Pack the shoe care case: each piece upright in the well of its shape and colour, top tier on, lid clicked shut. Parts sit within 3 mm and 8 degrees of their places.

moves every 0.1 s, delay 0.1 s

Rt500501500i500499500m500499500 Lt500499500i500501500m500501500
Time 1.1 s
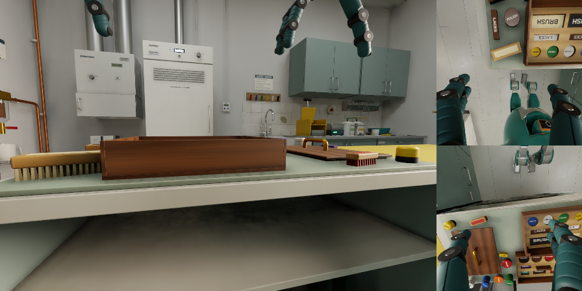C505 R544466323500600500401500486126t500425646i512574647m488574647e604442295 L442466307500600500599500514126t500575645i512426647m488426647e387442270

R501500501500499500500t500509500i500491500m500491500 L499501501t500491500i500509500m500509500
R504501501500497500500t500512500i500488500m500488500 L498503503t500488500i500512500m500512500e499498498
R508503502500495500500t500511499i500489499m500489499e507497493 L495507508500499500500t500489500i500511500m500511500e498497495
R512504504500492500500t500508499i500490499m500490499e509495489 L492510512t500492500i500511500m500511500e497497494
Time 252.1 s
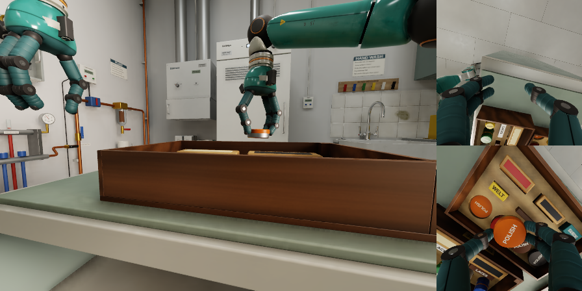C505 R518497356497600498586504550048t500467645i512532647m488532646e576457312 L427487321500600500504500600051t500535646i512467647m488467647e379450268

R460504496500496501500
R464508497500496501500
R476515498
R489520500500499500500
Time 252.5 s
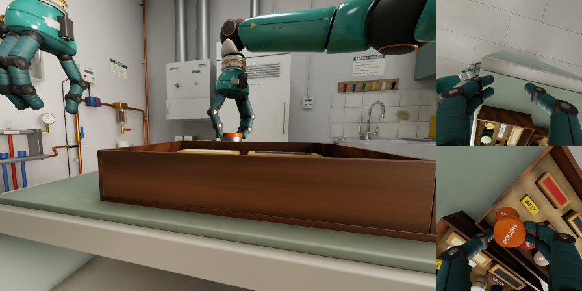C505 R503501355496600497583505555048t500467645i512532647m488532646e565459314 L427487321500600500504500600051t500535646i512467647m488467647e379450268

R497518500
R500512500
R501505500
hold
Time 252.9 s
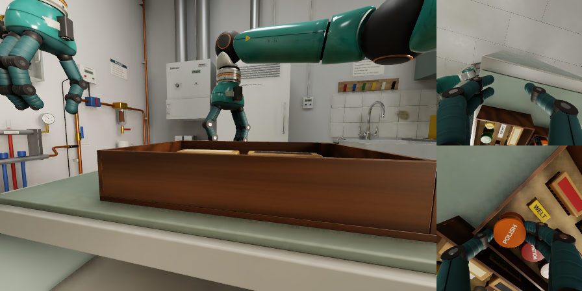C505 R502507355496600497583504555048t500467645i512532647m488532646e565461315 L427487321500600500504500600051t500535646i512467647m488467647e379450268

hold
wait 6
R500502500
R501503500
R501504500
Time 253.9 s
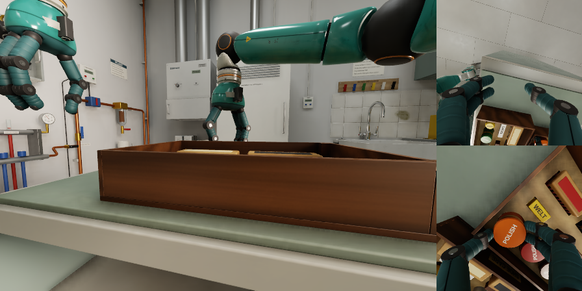C505 R503508355496600497583505555048t500467645i512532647m488532646e566462315 L427487321500600500504500600051t500535646i512467647m488467647e379450268

R500503500
R499503500
R499503501
R500503501e501498500
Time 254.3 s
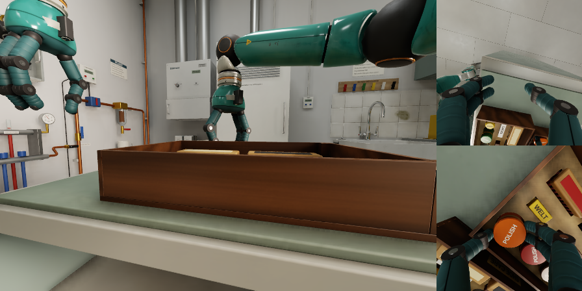C505 R503509355496600497583505555048t500467645i512532647m488532646e566463315 L427487321500600500504500600051t500535646i512467647m488467647e379450268

R500502500
R501502499
R500500500
R500503500
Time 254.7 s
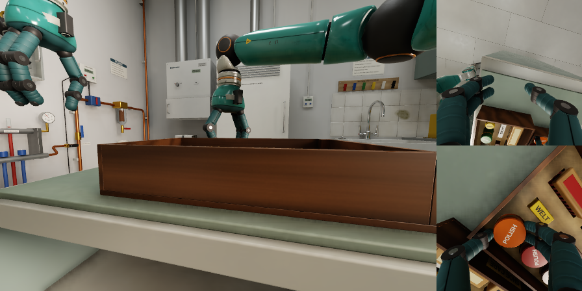C505 R506510356496600497584504554048t500467645i512532647m488532646e569462315 L430487323500600500505500600051t500535646i512467647m488467647e381452270

R500503500
R500502500
R500500500
hold
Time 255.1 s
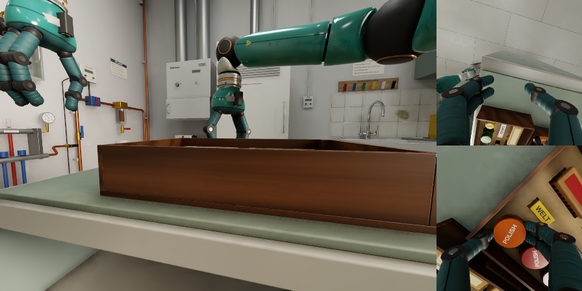C505 R506511356496600497584504554049t500467645i512532646m488532646e569463316 L430487323500600500505500600051t500535646i512467647m488467647e381452270

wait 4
Rt500508498i500494499m500494499
Rt500502500i500498500m500498500
Rt500499500i500501500m500501500
Rt500498500i500503500m500502500
Rt500498500i500503500m500503500
hold
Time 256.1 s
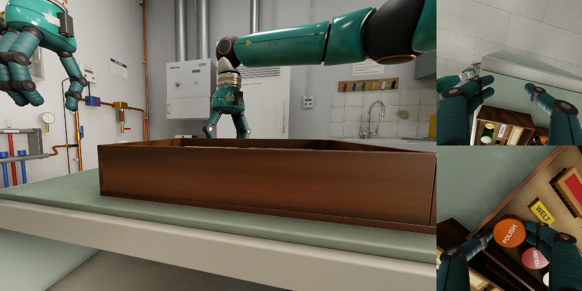C505 R506511356496600497584504554053t500464645i512534646m488534646e569463316 L430487323500600500505500600051t500535646i512467647m488467647e381452270

Ri500502500
Ri500502500
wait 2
R500496500
R500491500i500501500
R500484500
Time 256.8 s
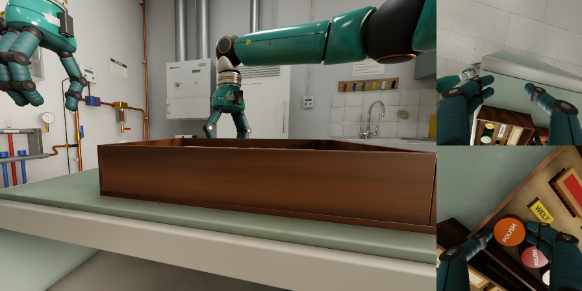C505 R506509356496600497584504554055t500463645i512536646m488535646e569462315 L430487323500600500505500600051t500535646i512467647m488467647e381452270

R502478500t500504500i500496500m500496500
R510475498500502500500t500512500i500488500m500488500
R521476495500504500500t500512500
R532487493500505500500t500510500i500489500m500490500
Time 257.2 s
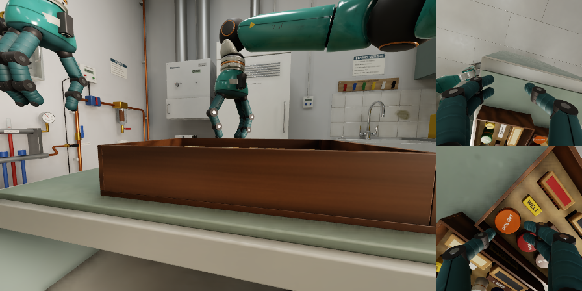C505 R510499355496600498585504552038t500473646i512527646m488527646e572457314 L430487323500600500505500600051t500535646i512467647m488467647e382452270

R539496491500506500500t500504499i500497500m500498500
R541501490499507499500t500503500i500498500m500498500
R542500490499507499500t500503500i500498500m500498500
R541499491500506500500t500506499i500495499m500495499
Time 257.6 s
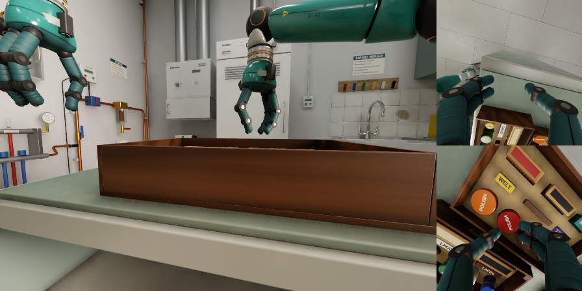C505 R528498351497600498590504543028t500478645i512523646m488523646e589457309 L430487323500600500505500600051t500535646i512467647m488467647e381452270

R541499491500506500500t500502500i500499500m500499500
R540500492499507499500t500498500i500499500
R539501493499507499500i500501501m500501501
R539500492500506499500
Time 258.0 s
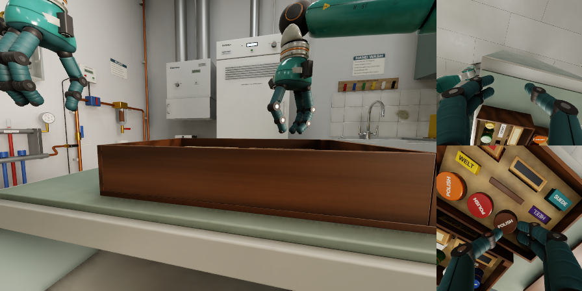C505 R546498347497600498594504534026t500478645i512521646m488521646e603457301 L430487323500600500505500600051t500535646i512467647m488467647e381452270

R540499491500506500500e528495477
R540499490500506500500e527494475
R540499490500507499500e525495474
R540499490500507499500
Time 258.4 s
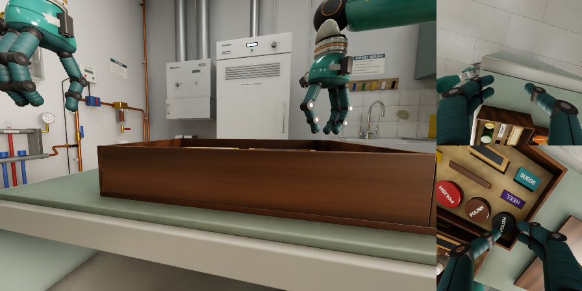C505 R564498343497600499597503524027t500478645i512522647m488522647e615455290 L430487323500600500505500600051t500535646i512467647m488467647e381452270

R539499490500506499500
R540500490499506499500
R540501490499507500500
R541501491500507500500
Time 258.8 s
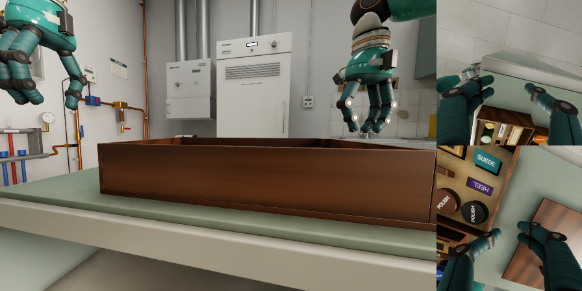C505 R581497338498600499599502514027t500478645i512522647m488521647e624453278 L430487323500600500505500600051t500535646i512467647m488467647e381452270

R541500491500507499500
R541499491500506499500
R541500491500506499500
R540501491500507499500
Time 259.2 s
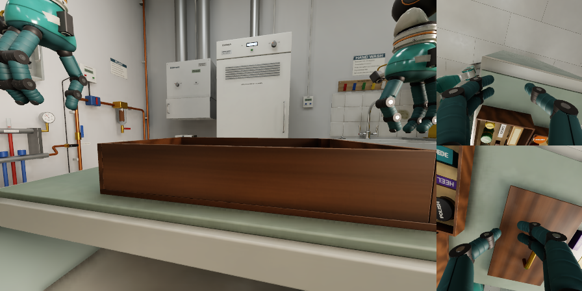C505 R600497334498600499600502505027t500478645i512522647m488521647e630451267 L430487323500600500505500600051t500535646i512467647m488467647e381452270

R540501491500507500500
R540500490500506500500
R541499490500506499500
R540499490500507499500
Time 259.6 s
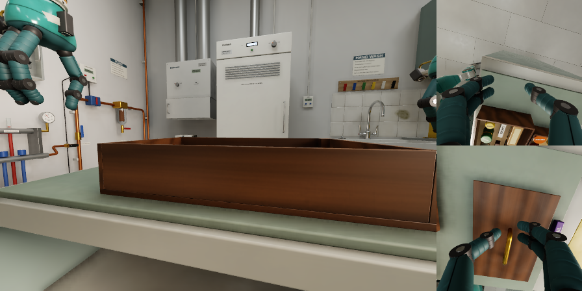C505 R618497330499600500600501495027t500478645i512522647m488521647e632449257 L430487323500600500505500600051t500535646i512467647m488467647e381452270

R540500491500507499500
R539500491500507499500
R538501492500506499500
R535507492500506499500
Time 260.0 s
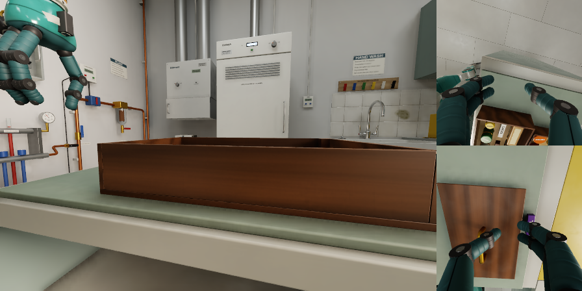C505 R635497326499600500599501484027t500478645i512522647m488521647e633448252 L430487323500600500505500600051t500535646i512467647m488467647e381452270

R530515492500505499500
R519520495501503500500
R508522498
R502518499
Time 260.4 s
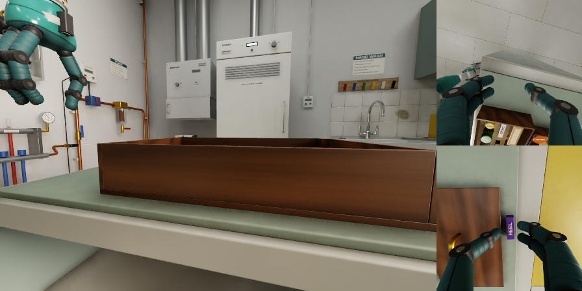C505 R644505323499600500598501479027t500478645i512522647m488521647e633447249 L430487323500600500505500600051t500535646i512467647m488467647e381452270

R500512500
hold
R500502500
hold
